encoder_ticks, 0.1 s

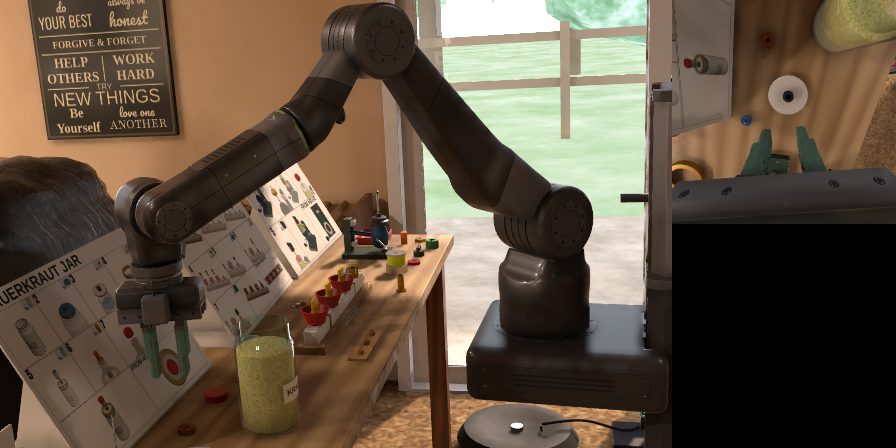R joints -49 52 61 0 67 121, 517 424 960, -1 -1 -100, -95 -30 1, 28. Torso joints 492. Base. Camera -89 1398 1409, 33 -92 -23, -94 -32 -7
1493,2645,2744,2049,2809,3425,28,492,0,0,2048

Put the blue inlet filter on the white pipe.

1500,2720,2662,2050,2810,3318,28,492,0,0,2048
